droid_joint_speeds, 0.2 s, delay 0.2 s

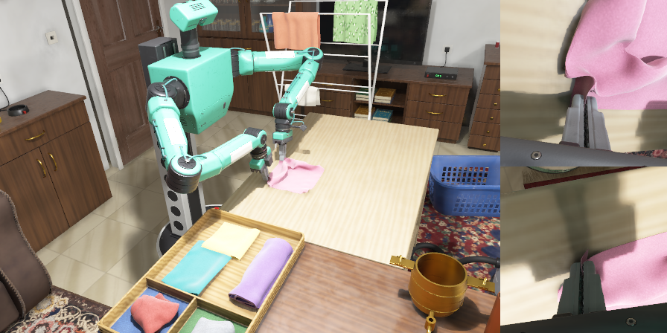R joints 69 44 -92 127 -114 72 83, 424 -96 805, 5 24 -97, -3 97 24, 2. L joints 88 37 -114 126 68 -57 95, 423 73 805, 7 -25 -97, 0 -97 25, 2. Torso joints 592. Base. Camera 1078 -1316 1668, -44 74 -51, 88 48 -7

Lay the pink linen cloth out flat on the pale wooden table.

[0.00, 0.00, 0.00, 0.01, 0.00, 0.00, 0.01, 1.00, 0.00, 0.01, 0.00, 0.01, 0.00, 0.00, 0.00, 1.00, 0.000, 0.000, 0.000, 0.00]
